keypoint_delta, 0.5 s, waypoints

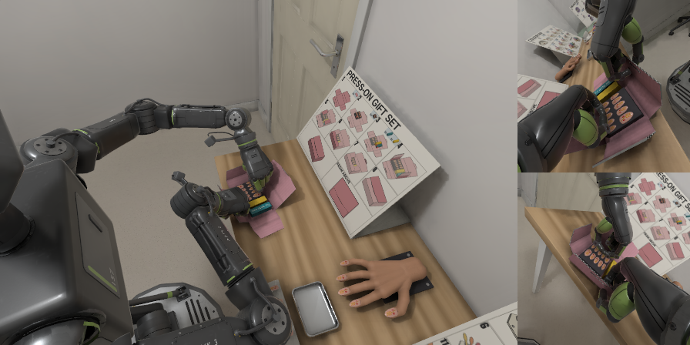R -81 727 449, 5 100 4, 78 -6 63, 0, tips 18 38 105, 19 52 107, 7 46 63, -10 42 56, -22 42 51. L -21 735 541, 6 99 -10, -46 11 88, 0, tips 17 -41 105, 19 -51 107, 7 -45 63, -10 -43 56, -22 -42 51. Base. Camera 1548, -1 77 64, 100 2 0

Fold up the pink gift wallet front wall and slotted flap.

R543488528457493468457502468t502519489i505481484m500499499r499501499l501499501 L499514500498501500498501500t504478484i505520484m500500500r500500500l500500500 B500500500
